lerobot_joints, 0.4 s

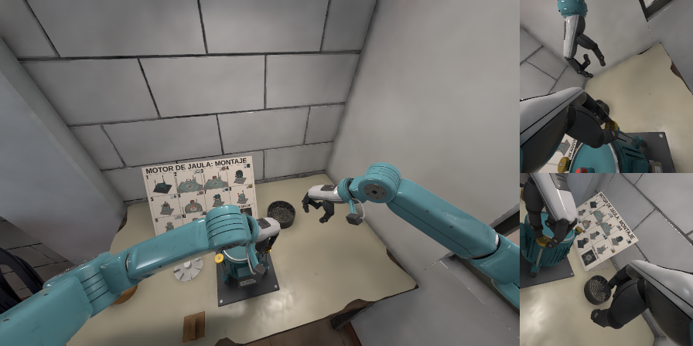R joints 46 50 -44 115 60 -68 8, 469 -188 987, 0 1 -100, 75 66 0, 23, tips 15 20 124, 15 74 126, 6 43 74. L joints 49 19 -67 118 31 -81 34, 384 -33 955, 0 0 -100, -70 71 0, 4, tips 15 -33 124, 15 -61 126, 7 -45 62. Torso joints 365. Base. Camera 135 -3 1432, 77 -3 -63, -4 -100 0
{"right_j1.pos": 45.8, "right_j2.pos": 50.0, "right_j3.pos": -44.3, "right_j4.pos": 114.9, "right_j5.pos": 59.8, "right_j6.pos": -68.5, "right_j7.pos": 8.4, "right_grip.pos": 24, "right_thumb_x.pos": 14.9, "right_thumb_y.pos": 20.2, "right_thumb_z.pos": 124.1, "right_index_x.pos": 15.5, "right_index_y.pos": 73.5, "right_index_z.pos": 125.6, "right_middle_x.pos": 5.9, "right_middle_y.pos": 43.2, "right_middle_z.pos": 74.0, "left_j1.pos": 49.5, "left_j2.pos": 18.7, "left_j3.pos": -66.9, "left_j4.pos": 117.8, "left_j5.pos": 31.0, "left_j6.pos": -81.3, "left_j7.pos": 34.5, "left_grip.pos": 5, "left_thumb_x.pos": 14.6, "left_thumb_y.pos": -33.4, "left_thumb_z.pos": 124.5, "left_index_x.pos": 15.5, "left_index_y.pos": -60.6, "left_index_z.pos": 125.5, "left_middle_x.pos": 6.8, "left_middle_y.pos": -44.8, "left_middle_z.pos": 62.2, "t1.pos": 364.7, "forward.pos": 0.0, "left.pos": 0.0, "turn_left.pos": 0.0}

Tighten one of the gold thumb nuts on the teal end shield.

{"right_j1.pos": 45.8, "right_j2.pos": 50.0, "right_j3.pos": -44.3, "right_j4.pos": 114.9, "right_j5.pos": 59.9, "right_j6.pos": -68.4, "right_j7.pos": 8.4, "right_grip.pos": 24, "right_thumb_x.pos": 15.0, "right_thumb_y.pos": 20.0, "right_thumb_z.pos": 124.1, "right_index_x.pos": 15.3, "right_index_y.pos": 73.3, "right_index_z.pos": 125.6, "right_middle_x.pos": 5.8, "right_middle_y.pos": 43.3, "right_middle_z.pos": 74.2, "left_j1.pos": 49.5, "left_j2.pos": 18.7, "left_j3.pos": -67.0, "left_j4.pos": 117.8, "left_j5.pos": 30.9, "left_j6.pos": -81.3, "left_j7.pos": 34.6, "left_grip.pos": 3, "left_thumb_x.pos": 14.6, "left_thumb_y.pos": -33.3, "left_thumb_z.pos": 124.5, "left_index_x.pos": 15.4, "left_index_y.pos": -60.7, "left_index_z.pos": 125.6, "left_middle_x.pos": 6.8, "left_middle_y.pos": -44.8, "left_middle_z.pos": 63.2, "t1.pos": 364.7, "forward.pos": 0.0, "left.pos": -0.1, "turn_left.pos": 0.0}
